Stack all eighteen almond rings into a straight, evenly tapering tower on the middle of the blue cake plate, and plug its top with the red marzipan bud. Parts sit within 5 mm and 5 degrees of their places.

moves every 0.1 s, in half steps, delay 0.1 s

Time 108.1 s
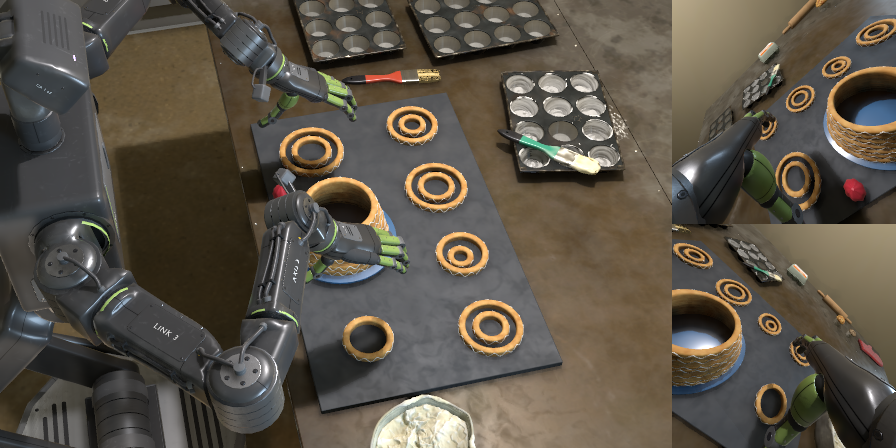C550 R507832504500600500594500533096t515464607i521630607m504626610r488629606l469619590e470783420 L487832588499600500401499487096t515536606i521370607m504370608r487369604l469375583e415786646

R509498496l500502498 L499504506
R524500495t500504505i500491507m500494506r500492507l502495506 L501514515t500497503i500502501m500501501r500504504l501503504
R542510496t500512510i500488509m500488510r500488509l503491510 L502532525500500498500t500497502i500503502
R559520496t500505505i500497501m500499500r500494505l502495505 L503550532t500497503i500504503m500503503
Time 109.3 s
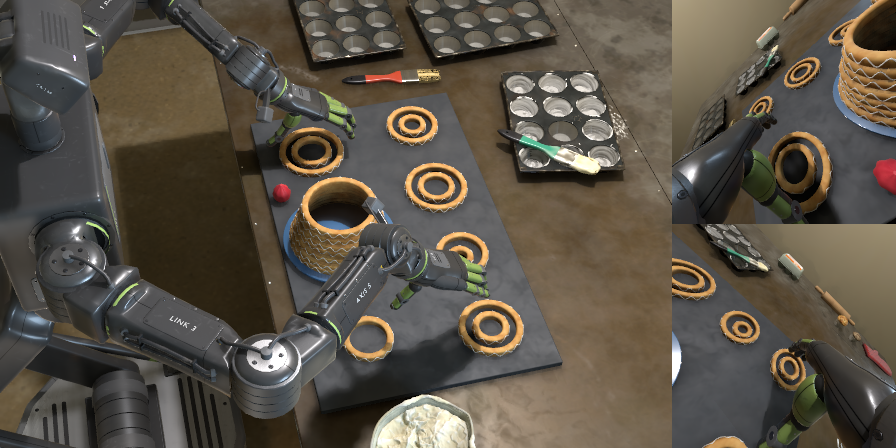C550 R545846501500600500594500534096t515475615i521618616m504619618r488619614l472615594e477790430 L488857601503600500401503487096t515532610i521375611m504374611r487373608l470378587e406796649

R579536488i500500501m500499500 Lt500502499i500499500
R565532493501500496500
R548524499
R531518501i500500499m500501500
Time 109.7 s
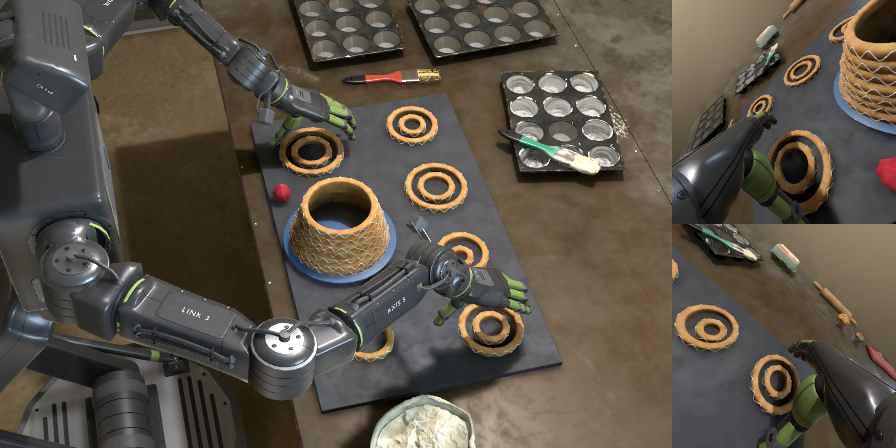C550 R563855498502600500594498533096t515476616i521618617m504618618r488619614l472615594e482796441 L488858602503600500401503487096t515532611i521374611m504373612r487373608l470378587e406797649

R514510501
hold
hold
hold
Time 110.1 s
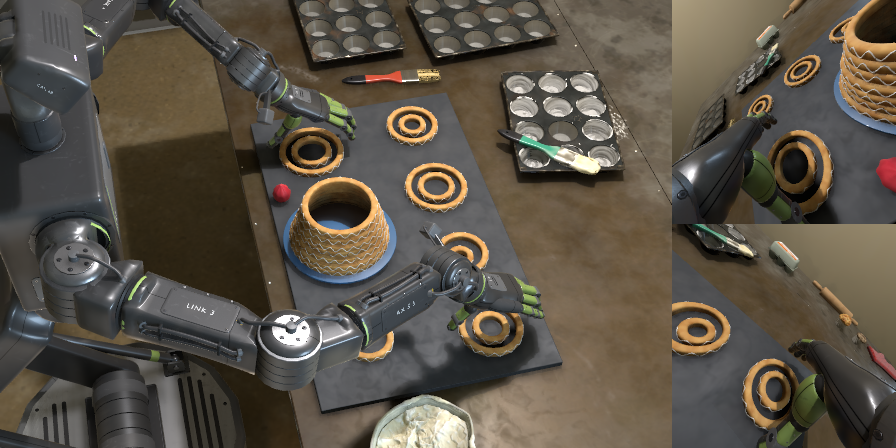C550 R566857499502600501594498533096t515476616i521618617m504619618r488619614l472615594e482797443 L488858602503600500401503487096t515532610i521374611m504374612r487373608l470378587e406797649

hold
L499512498
L497526497t500499502i500502502m500502502r500502501l501502502
L497528497t500497502m500501501
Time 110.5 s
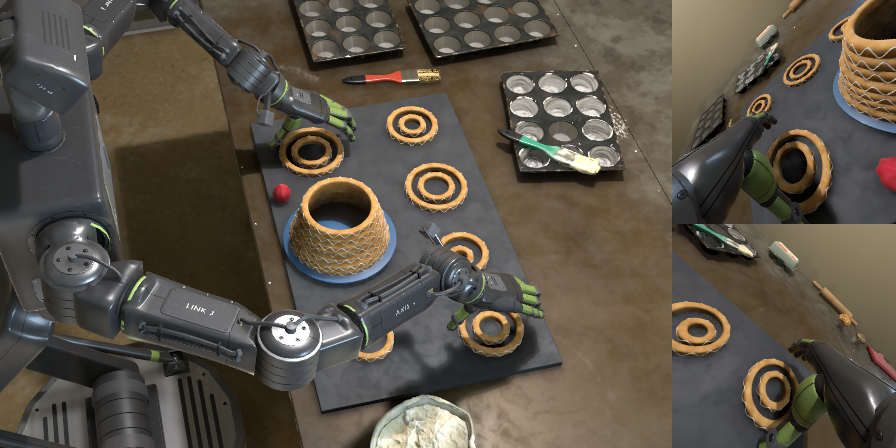C550 R566857499503600500594497533096t515476616i521618616m504619618r488619614l472615594e482797443 L488860602503600500401503487096t515532610i521374611m504374612r487373608l470378587e406797649

L497522497t500498502i500504503m500504503r500504503l501503503
L499512498i500503501m500501500
L499506498t500496502i500503502m500502501r500506505l501505505
L499504498t500495503i500511507m500510507r500510507l501507507
